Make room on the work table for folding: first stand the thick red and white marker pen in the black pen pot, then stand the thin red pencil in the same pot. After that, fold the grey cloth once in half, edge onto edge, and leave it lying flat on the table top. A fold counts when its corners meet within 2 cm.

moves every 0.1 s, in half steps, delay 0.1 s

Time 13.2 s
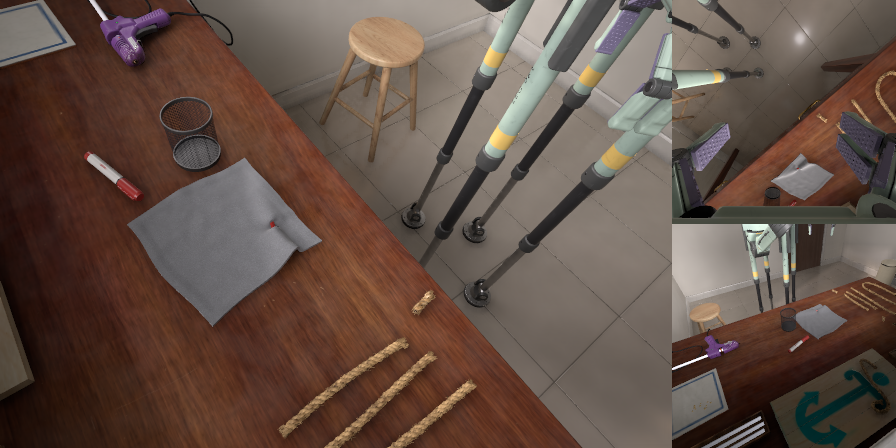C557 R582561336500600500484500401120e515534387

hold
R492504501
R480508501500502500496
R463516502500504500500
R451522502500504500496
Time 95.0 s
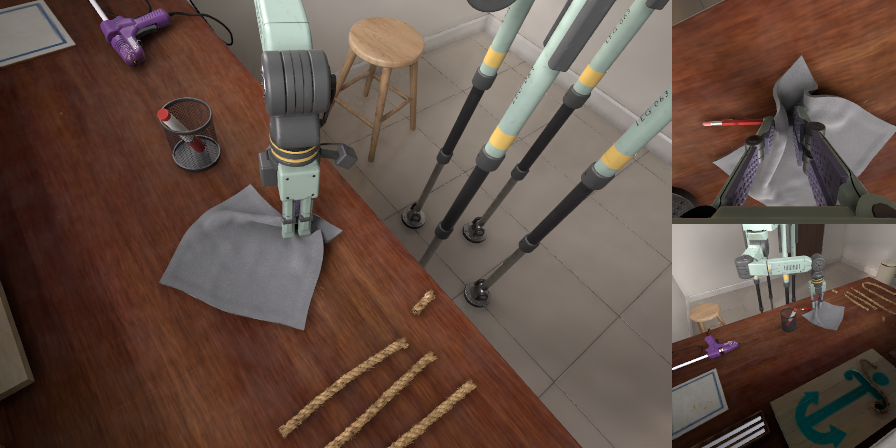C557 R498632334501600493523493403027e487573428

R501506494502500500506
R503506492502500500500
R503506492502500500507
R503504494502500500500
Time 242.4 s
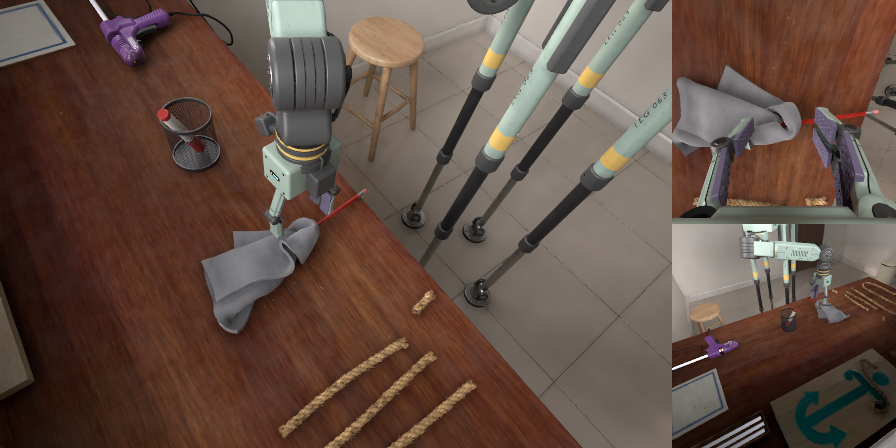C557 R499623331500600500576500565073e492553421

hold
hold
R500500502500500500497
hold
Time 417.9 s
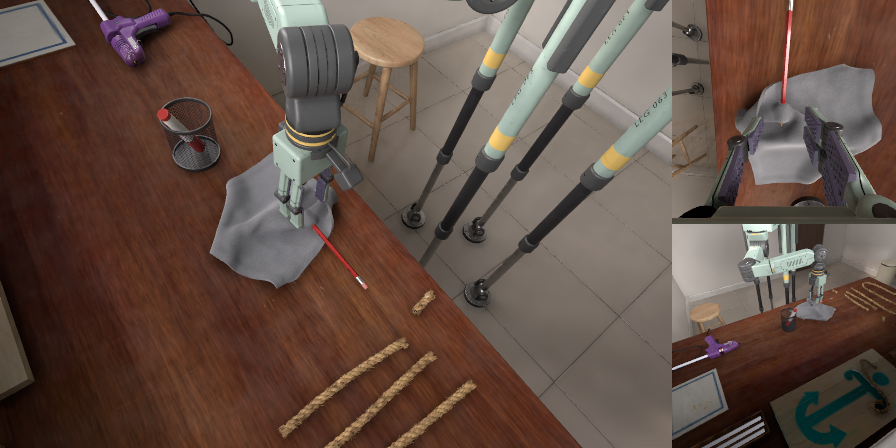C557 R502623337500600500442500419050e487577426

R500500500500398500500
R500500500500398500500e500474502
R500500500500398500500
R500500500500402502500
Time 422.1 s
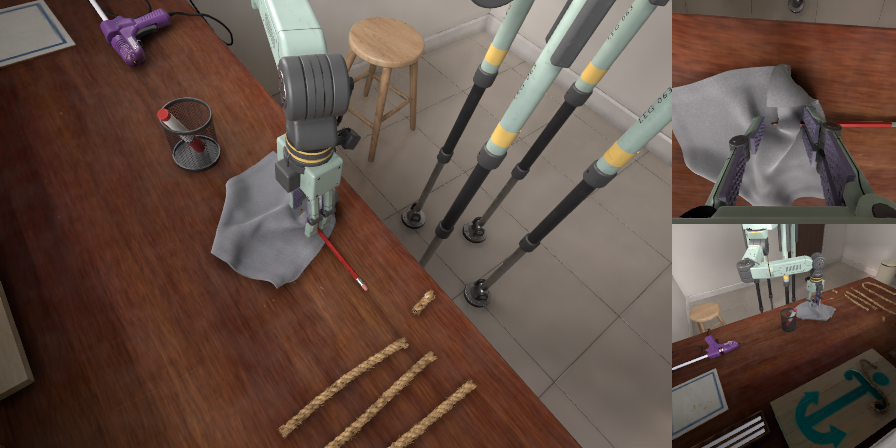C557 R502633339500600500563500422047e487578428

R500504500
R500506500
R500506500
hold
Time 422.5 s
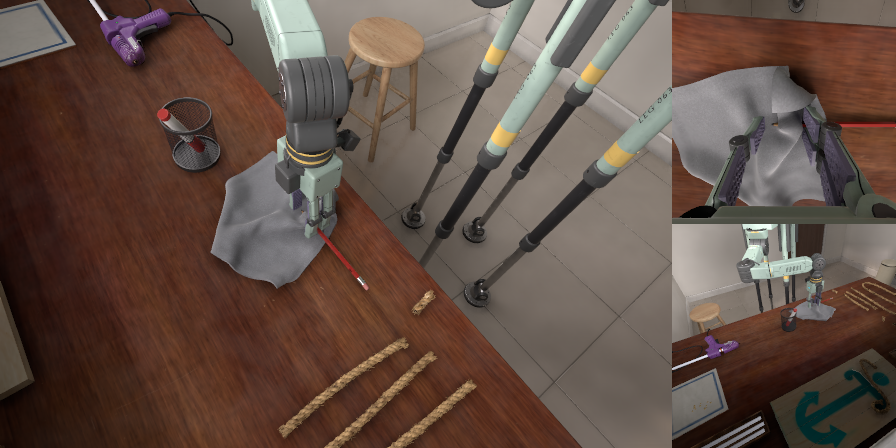C557 R502634339500600500563500422047e487579428

R500500500
hold
hold
hold
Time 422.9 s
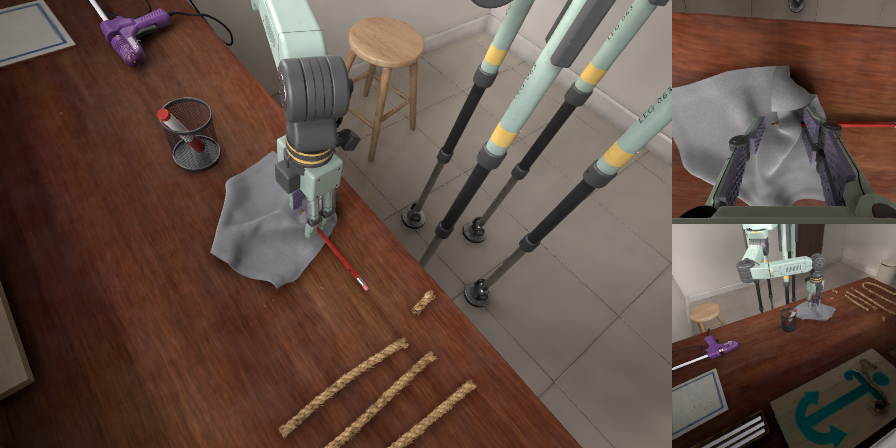C557 R502633339500600500563500422047e487579428

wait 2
R500502500500500502500
R500502500502500502500
R500502500504500503500
hold
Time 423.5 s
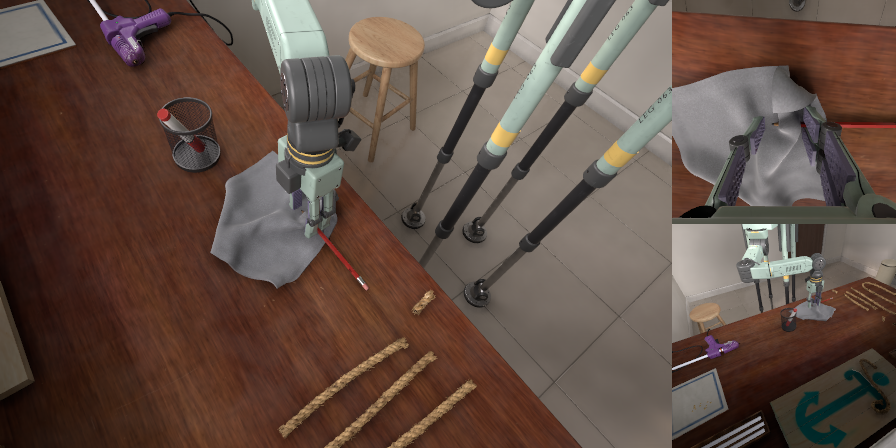C557 R502633339499600501563501422047e487578427

hold
hold
R500502498
R503502496
R503504496500500500494
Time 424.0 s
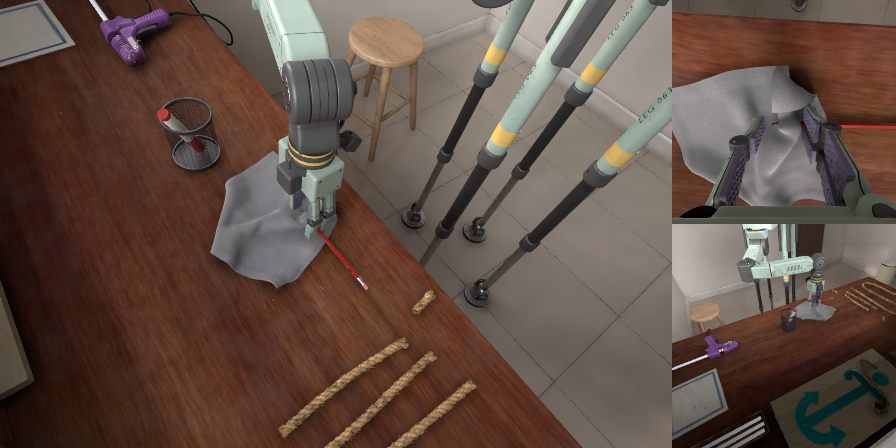C557 R502633339499600501563502422047e487578427

R503504496
R503502496502500500490
R503502496
R503504496502500502495
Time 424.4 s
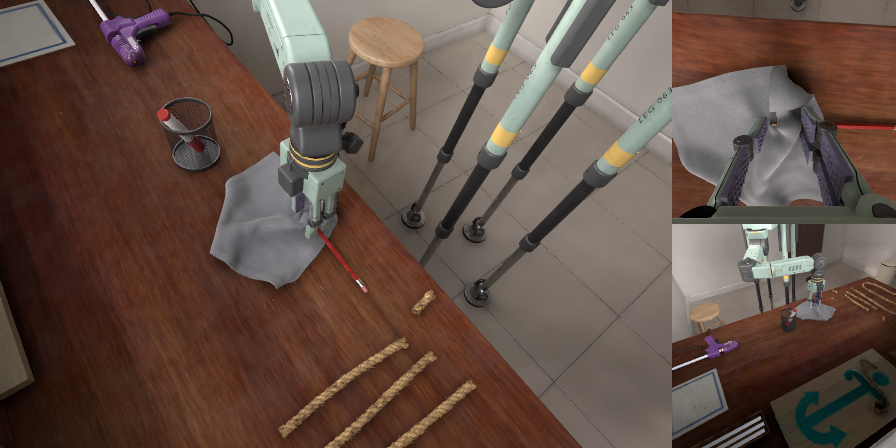C557 R503633338498600502563503422037e487578426

R503504496
R502504498500500500495
hold
hold
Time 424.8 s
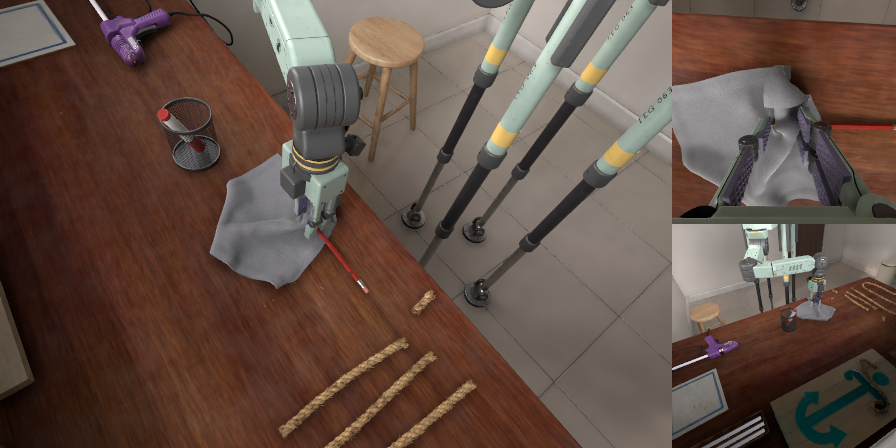C557 R503633337498600502563503422031e487578425

hold
hold
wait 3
R500502500
R502504498
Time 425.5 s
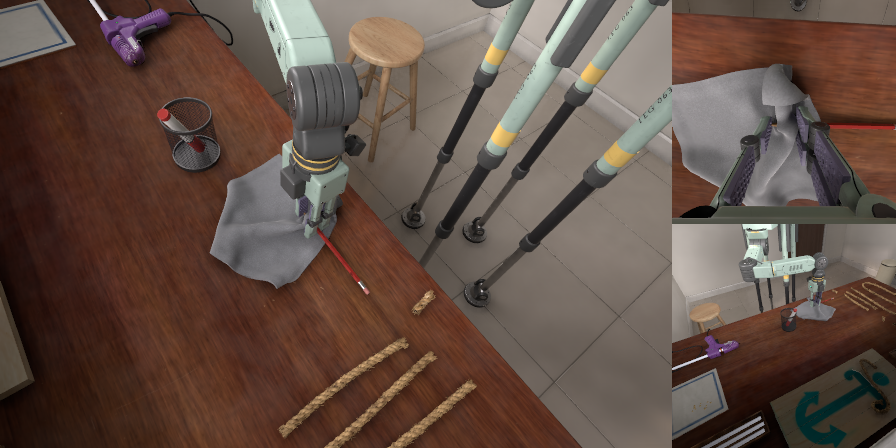C557 R503633337498600502563503422029e487578425

R503504496502500500496
R505504497
R505504497502500502491
hold
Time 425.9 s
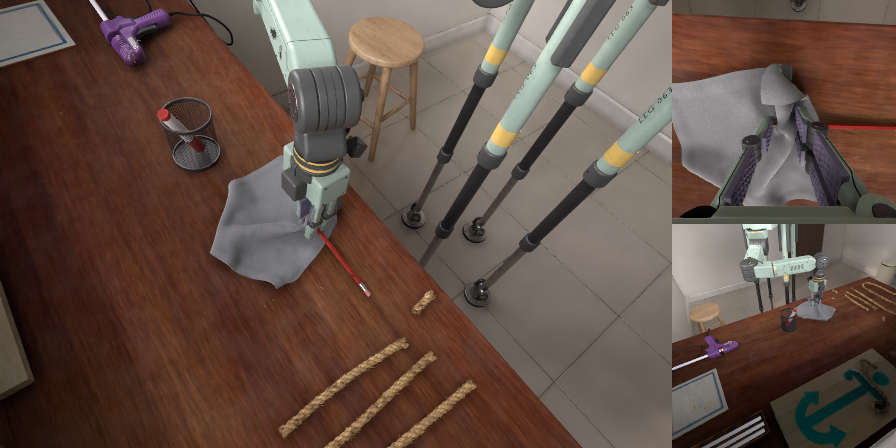C557 R504633337497600503563504422025e488577424

hold
R500502502500500498490
hold
R500504500
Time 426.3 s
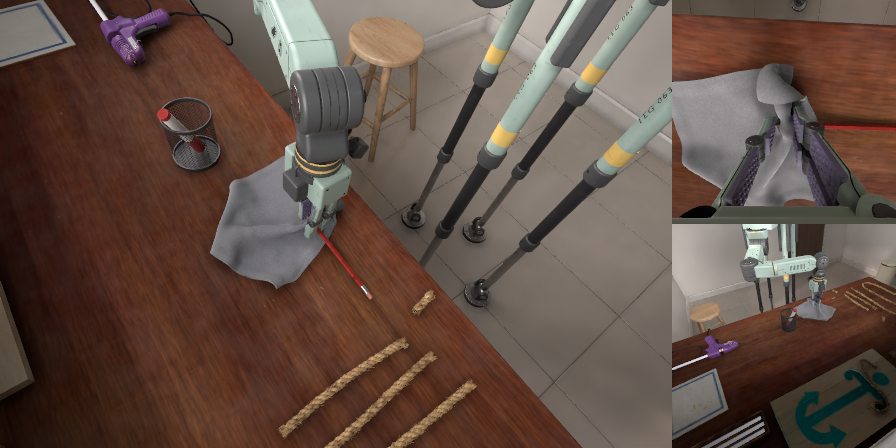C557 R505633336498600502563503422020e488577423

R495504505502500502514
hold
hold
R500504502502500500496
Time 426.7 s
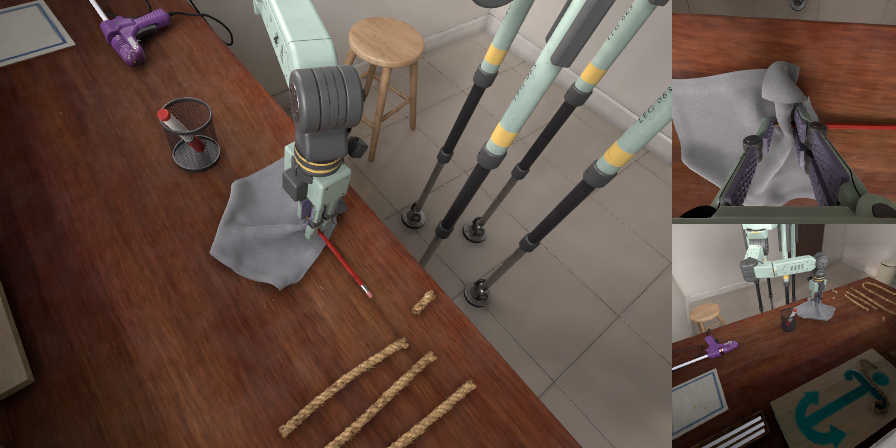C557 R504633337498600502563503422032e488577424

hold
hold
hold
hold
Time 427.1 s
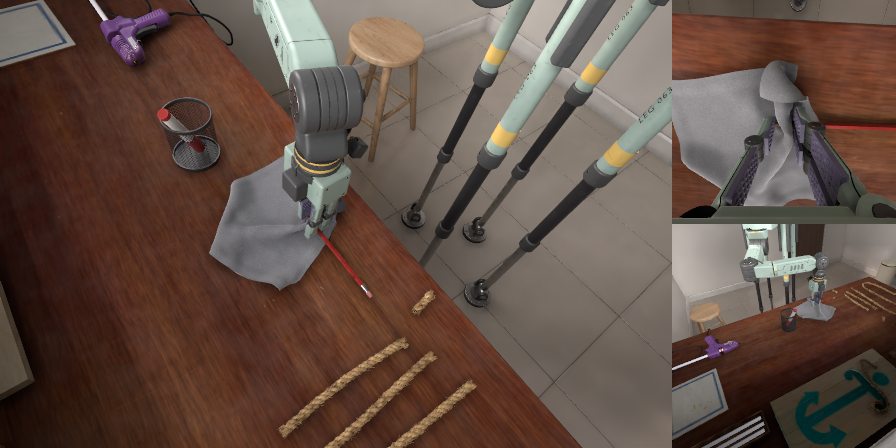C557 R504633337498600502563503422023e488577424

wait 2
R500504500
R502502498502500500495
R502502498
R503504496502500502490
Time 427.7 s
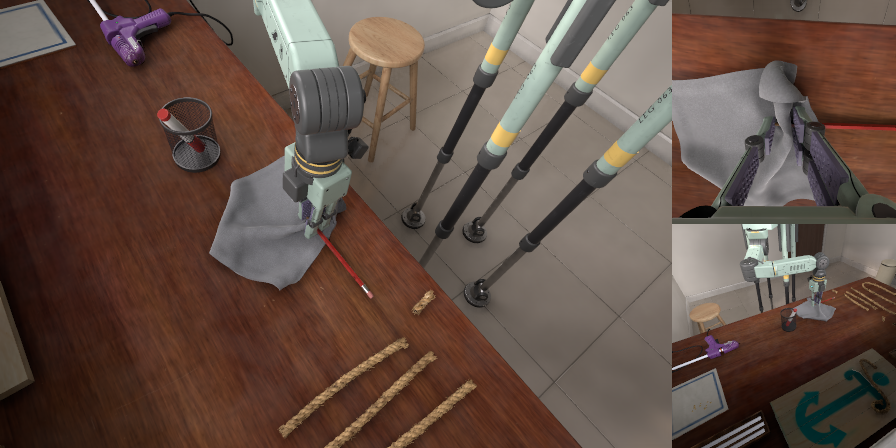C557 R504633336498600503563504422021e488577423

R503504496
R500504502
R493502509504500503500
hold
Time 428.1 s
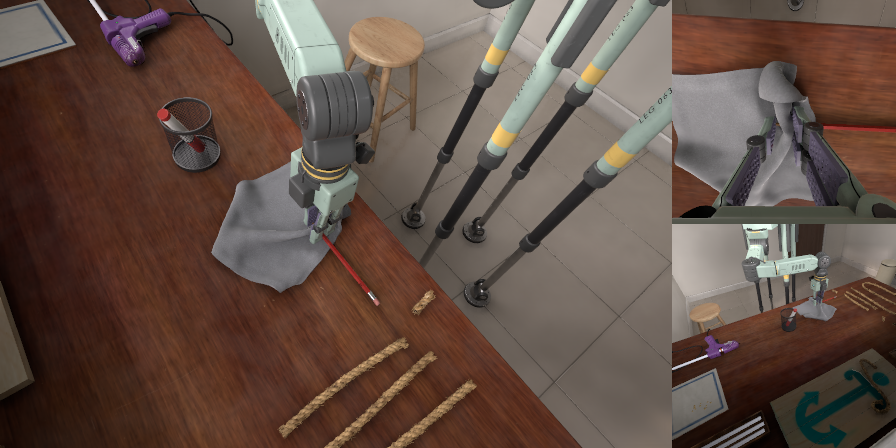C557 R507633334498600501563502422019e488577421

R485504516508500503490
hold
hold
hold
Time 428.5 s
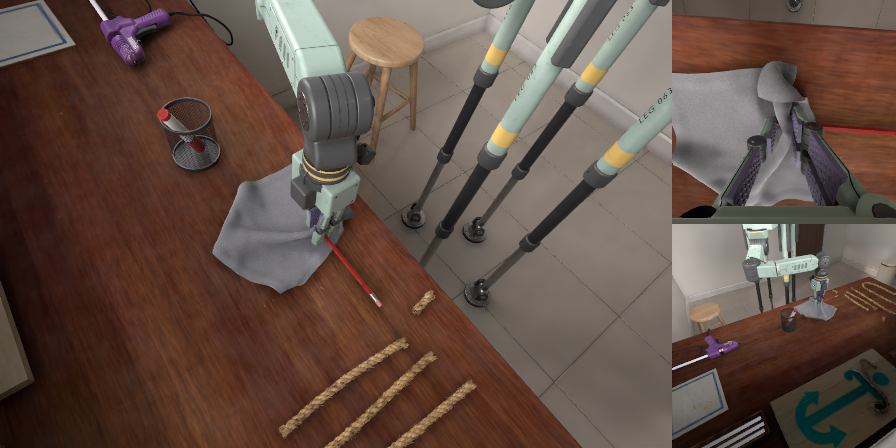C557 R507633333499600501564502423018e488577421

hold
hold
R500500502500500500500
hold
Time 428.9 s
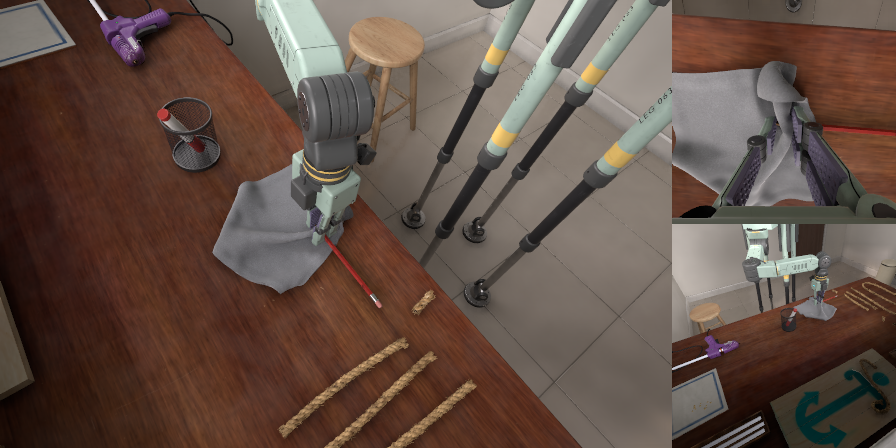C557 R508633333499600500564501423018e488578421

hold
hold
hold
R481502519507502505515
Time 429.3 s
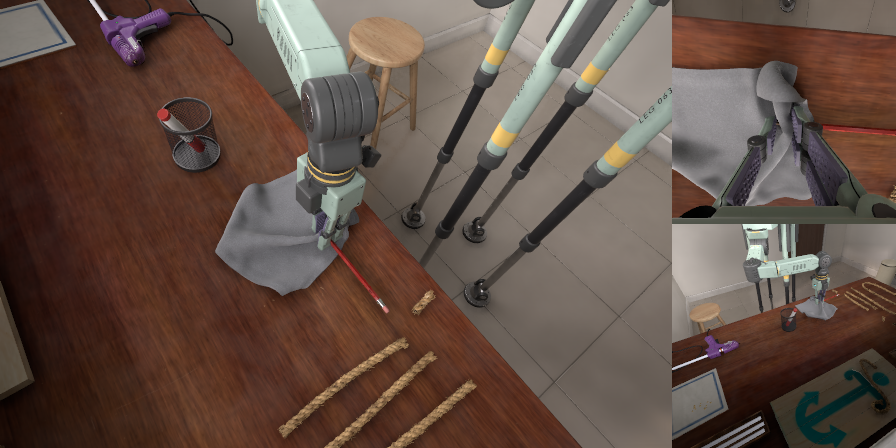C557 R510633331501600498564498423018e488578420

hold
R483502516505500505503
R488504514507500505500
R486502514507500505500
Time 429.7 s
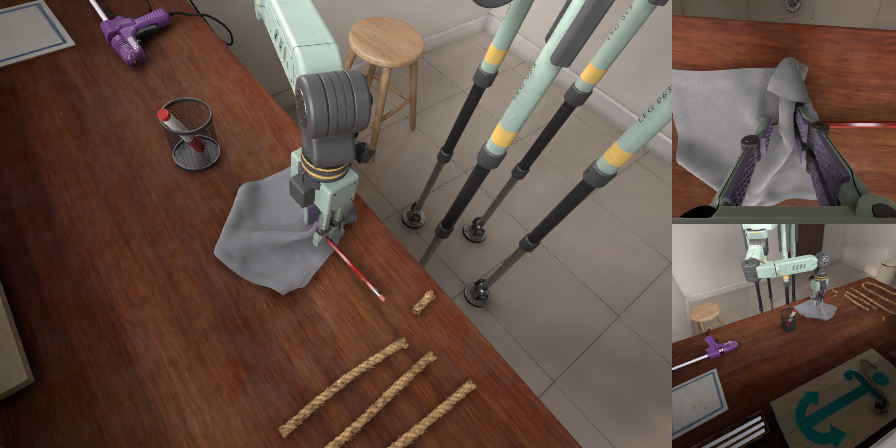C557 R507633334498600501563502423032e488577422

R491500509504500503503
R498496500502500502513
R500494498
R500490498500500500512
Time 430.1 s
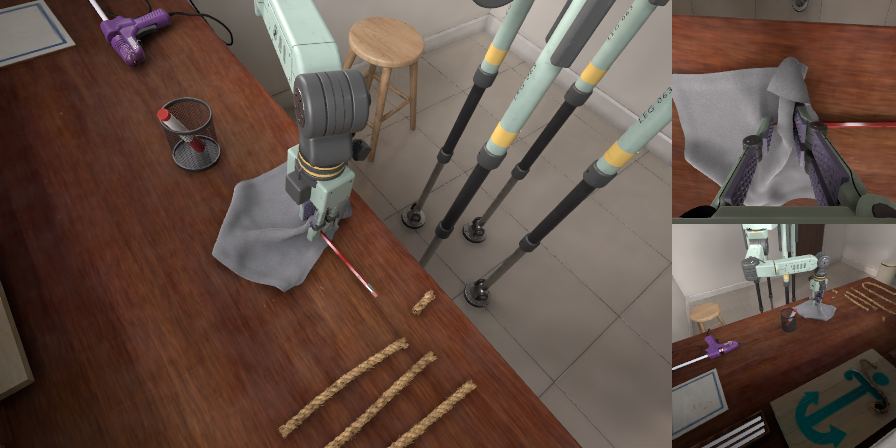C557 R505633335496600504563505423031e488576421

R500482500
R500474502
R502470500
R502472500
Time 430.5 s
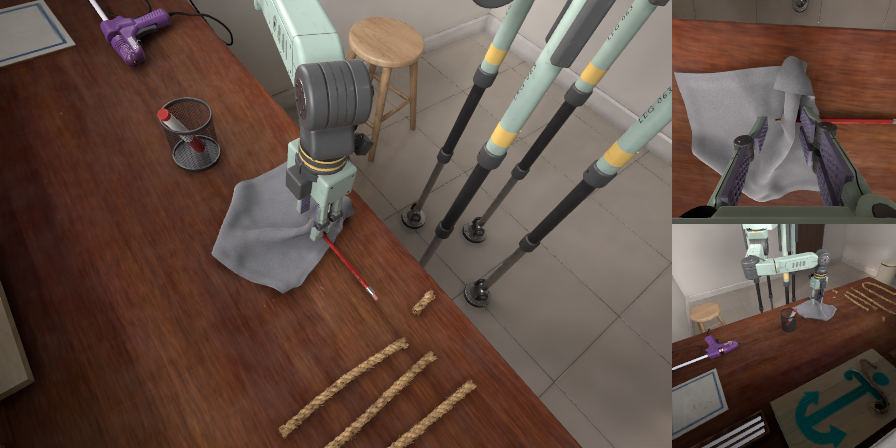C557 R505628336496600504563505423040e488573421

R500476500
R500484500
hold
hold
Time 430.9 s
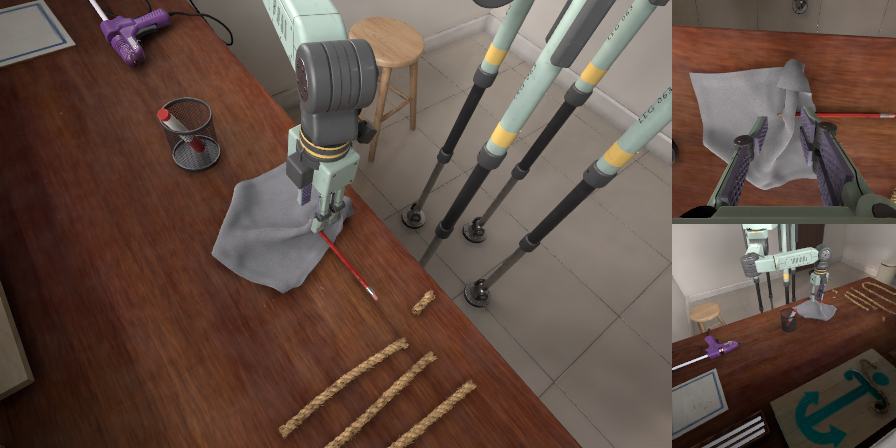C557 R505624336496600504563505423040e488571421

hold
R500498498500506500500
R503498494500512500503
R507496491500518500500
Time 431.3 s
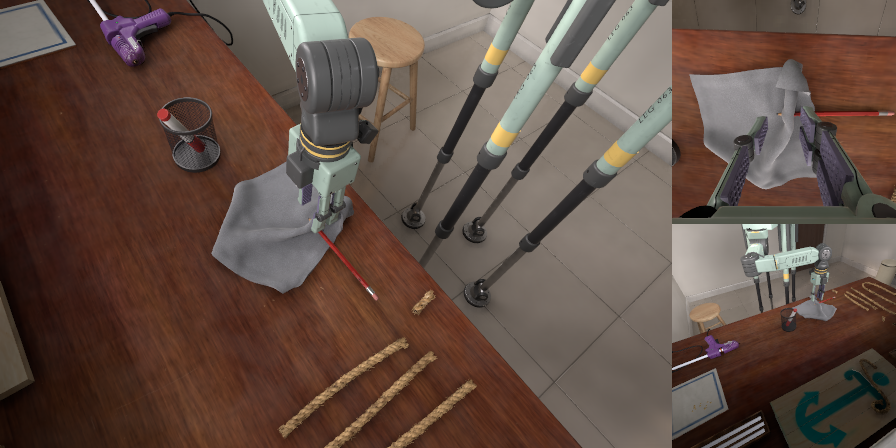C557 R506624335497600504560505420040e488571421

R510496489498522500500
R512496486498528500495
R515496484498532500494
R515498484498532500500
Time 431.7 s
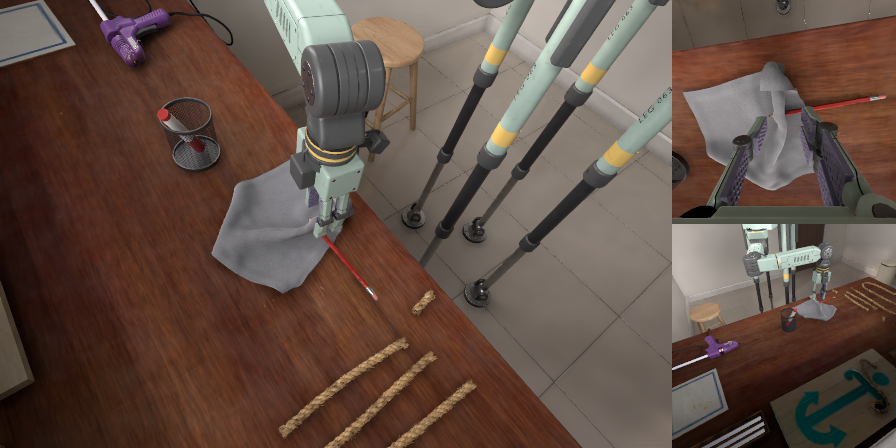C557 R508623332498600504542504409037e489571418

R513498484498534500500
R513498484498534500500
R515498484496532499500
R513498484496532497500
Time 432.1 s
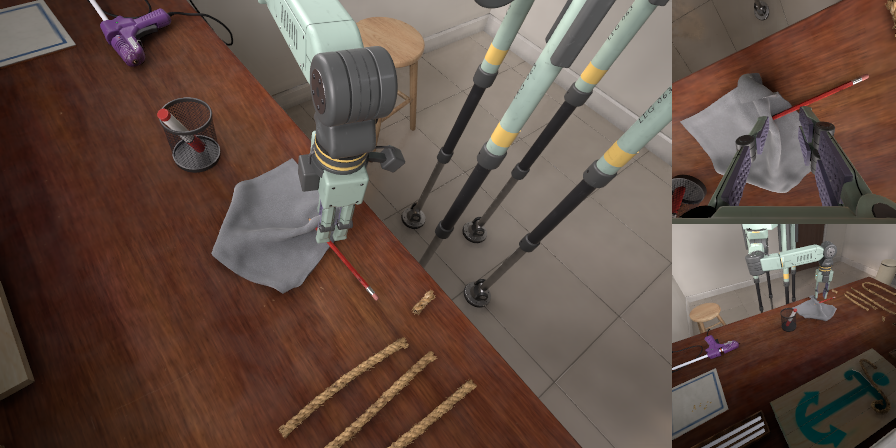C557 R511622329499600502518502402037e490570415

R513498484498534498497
R515500484498534500507
R515500484498532500500
R513500484498532500500e505506483
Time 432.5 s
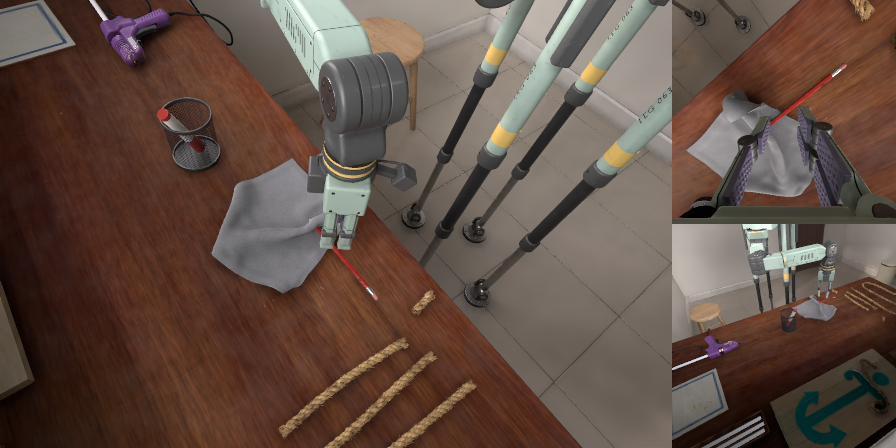C557 R514622325500600501493501400034e490570412

R513500484500534500497
R513502484500534500500
R513502484500532500496
R515504484500532500500
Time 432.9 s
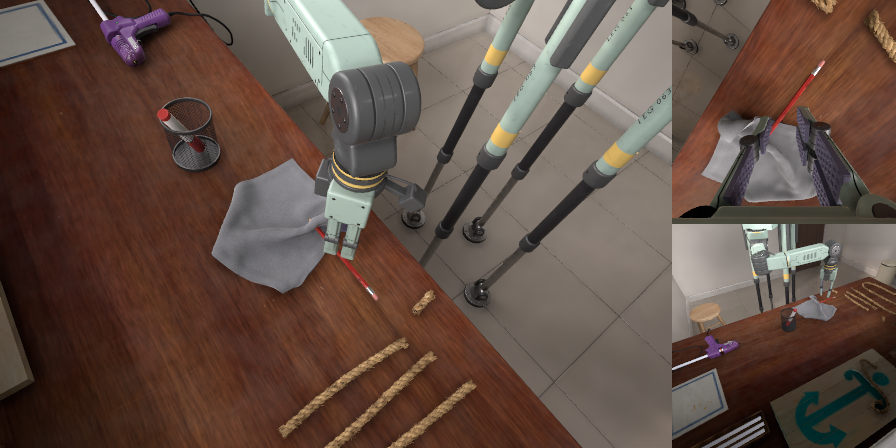C557 R517622321500600501468501405030e492570407

R515506484500534500500
R512508486498534500500
R513508484498534500500
R515508484500532500500
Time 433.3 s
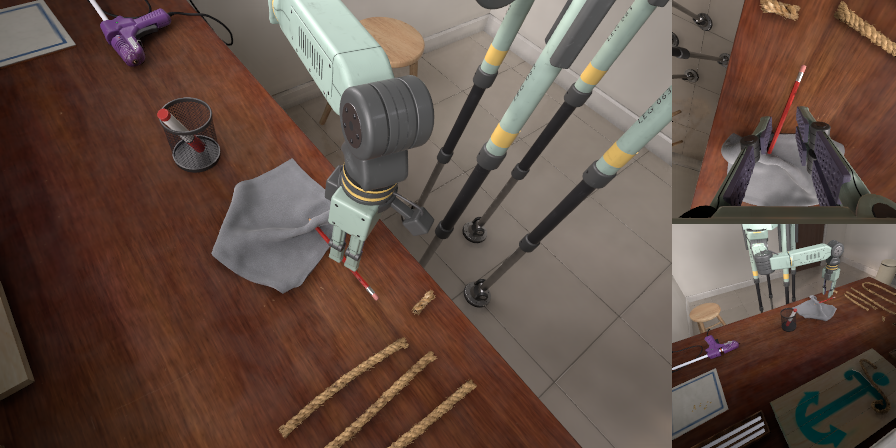C557 R520624318501600500444500417030e493570404

R515510484500532500497
R512508486500530500500
R510506489500526500500
R507506491500520500500
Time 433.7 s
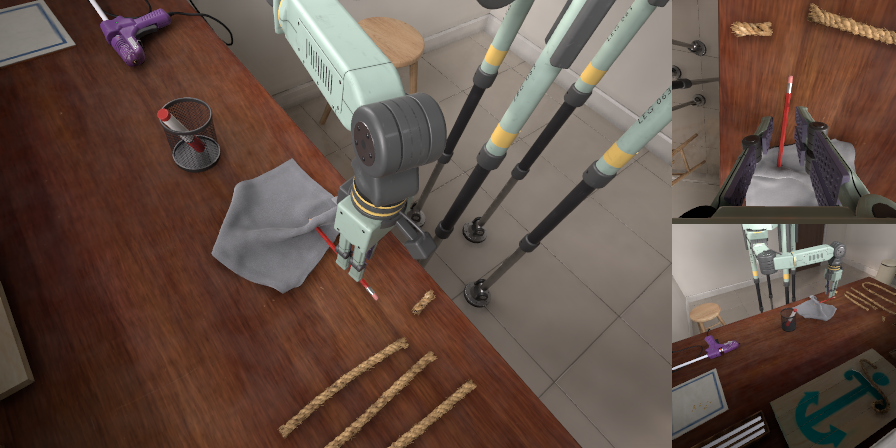C557 R523626315501600501427501432027e494570401

R505504493500512500500
R503502496500506500500
hold
hold
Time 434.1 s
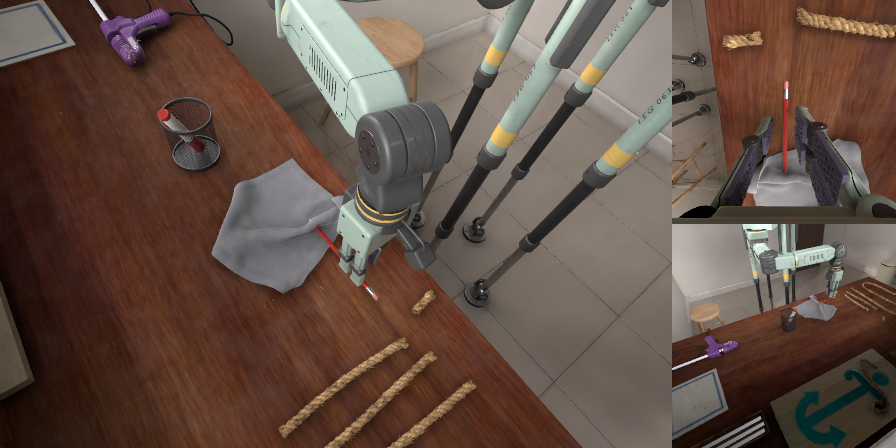C557 R523626314501600501423501436027e495571399

R500502502500500500503
R500506500500500500497
R500510500
R500512500500500500492
R500514500
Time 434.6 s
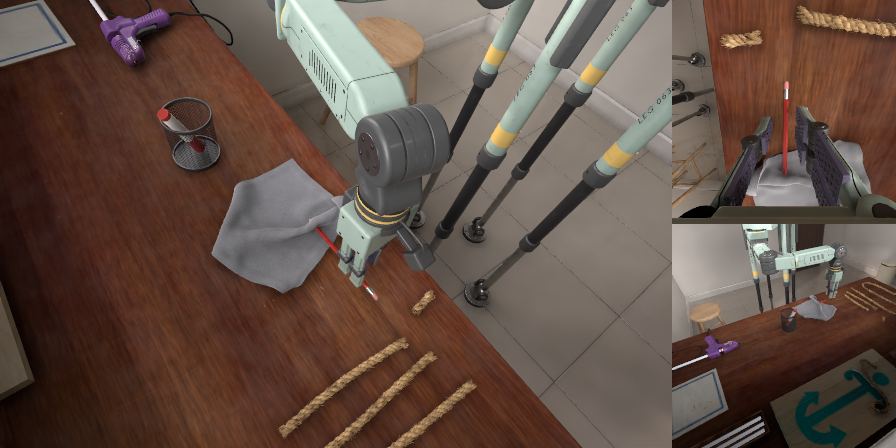C557 R523628314501600501423501436022e495571400

R500514500
R500514500
R500516500498500502497
R502516500
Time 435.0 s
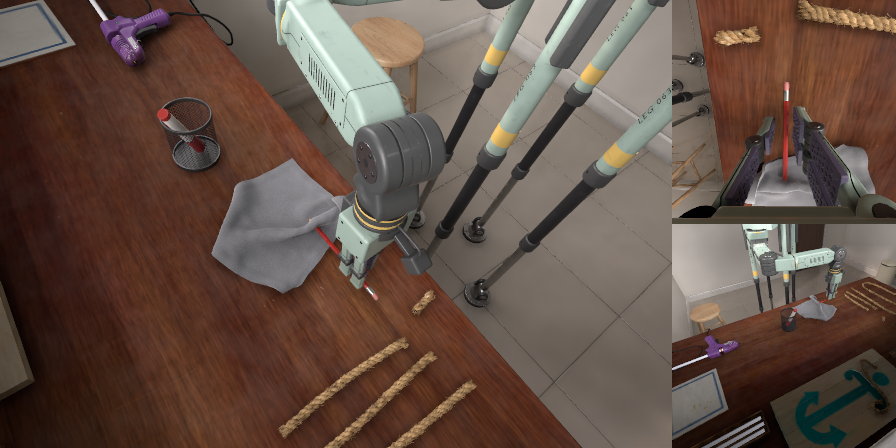C557 R523631314500600500423500436021e494573400

R502512500
R500508500
R500506500
hold
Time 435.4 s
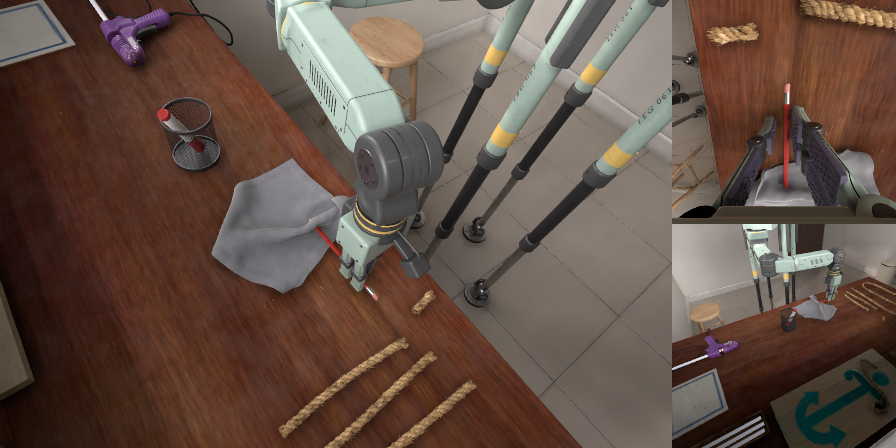C557 R524633314500600500423500436019e494574400

hold
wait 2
R500502498
hold
R500504500
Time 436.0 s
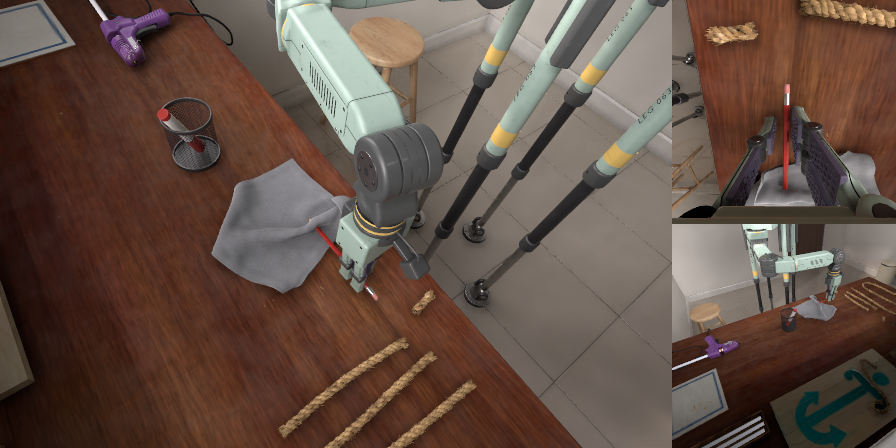C557 R524634314500600500423500436019e494574400

hold
R500502500
R500502500
R498504500
hold
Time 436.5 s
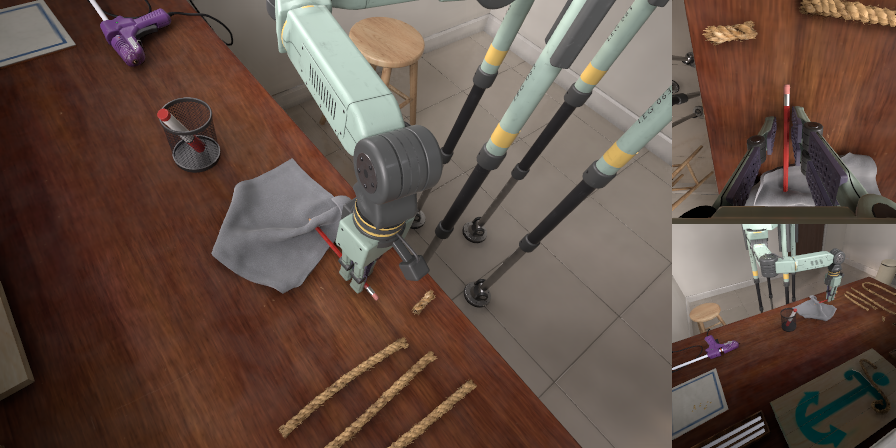C557 R524634314500600500423500436019e494574400

R500500500
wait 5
R500500500500500500481
hold
hold
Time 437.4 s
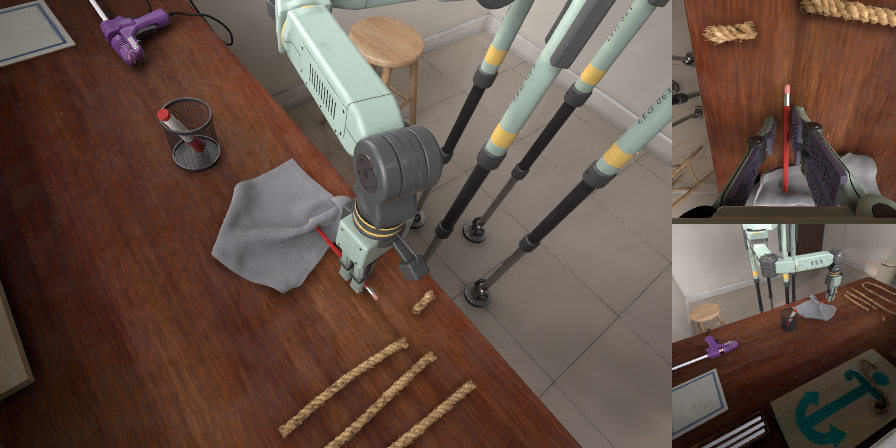C557 R524634314500600500423500436014e494574400

hold
hold
hold
hold
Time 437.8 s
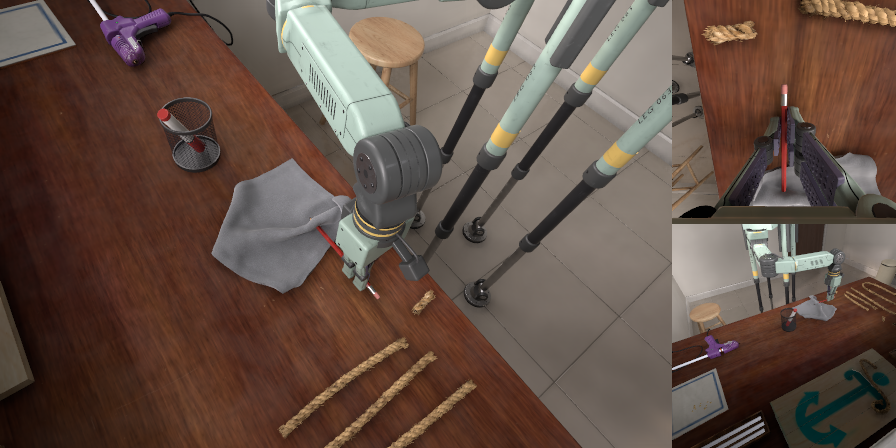C557 R524634314500600500423500436007e494574400

hold
R500498500502500500500
R500496500504500503500
R500492500505500505500
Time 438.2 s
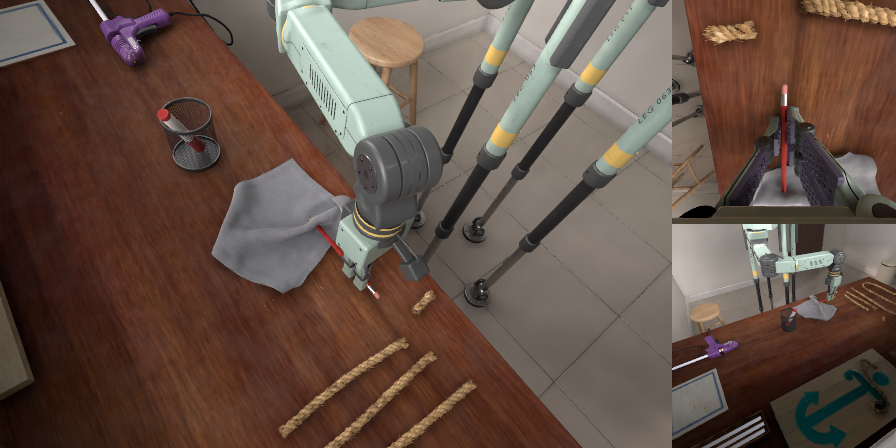C557 R524634314499600501423500436006e495574399

R500488502505500505500
R500486502507498505500
R500486500509498505500
R500486500509500507500
